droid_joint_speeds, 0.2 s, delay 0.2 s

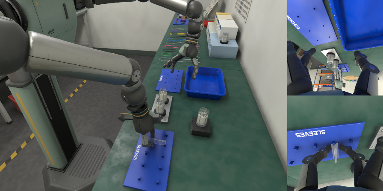R joints 98 41 -124 102 -49 -6 59, 563 -207 30, 20 12 -97, -1 99 12, 19, tips 0 -20 145, 23 102 129, 0 17 147, -23 102 129. L joints 95 25 -115 54 -70 39 -81, 643 202 106, -15 -34 -93, 92 -39 0, 105, tips 0 62 145, 23 -102 129, 0 -61 147, -23 -102 129. Torso joints 732. Base. Camera 664 -664 568, -21 79 -58, 97 24 -3

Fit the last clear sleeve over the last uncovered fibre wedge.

[0.00, 0.00, 0.00, 0.00, 0.00, 0.00, 0.00, 1.00, 0.000, 0.000, 0.000, 0.000, -0.008, 0.007, 0.000, -0.008, -0.008, 0.000, -0.006, 0.006, 0.00, 0.00, 0.00, 0.00, 0.00, 0.00, 0.00, 0.16, 0.000, 0.000, 0.000, 0.000, 0.000, 0.000, 0.000, 0.000, 0.000, 0.000, 0.000, 0.000, 0.000, 0.000, 0.000, 0.00]
